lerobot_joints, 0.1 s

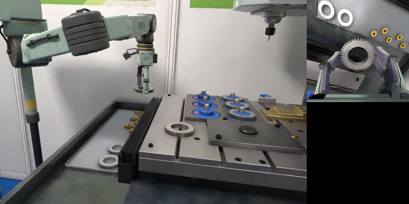R joints 38 100 -79 120 -75 94 -117, 601 162 888, 0 1 -100, -34 94 1, 81. Torso joints 607. Base. Camera 774 -747 1111, -14 95 -29, 99 16 4
{"j1.pos": 38.3, "j2.pos": 100.2, "j3.pos": -78.7, "j4.pos": 119.7, "j5.pos": -75.2, "j6.pos": 94.1, "j7.pos": -116.8, "grip.pos": 68, "t1.pos": 606.5, "forward.pos": 0.0, "left.pos": 0.0, "turn_left.pos": 0.0}

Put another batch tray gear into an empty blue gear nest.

{"j1.pos": 35.8, "j2.pos": 101.5, "j3.pos": -78.8, "j4.pos": 109.9, "j5.pos": -75.5, "j6.pos": 95.9, "j7.pos": -121.1, "grip.pos": 58, "t1.pos": 606.5, "forward.pos": 0.0, "left.pos": 0.0, "turn_left.pos": 0.0}
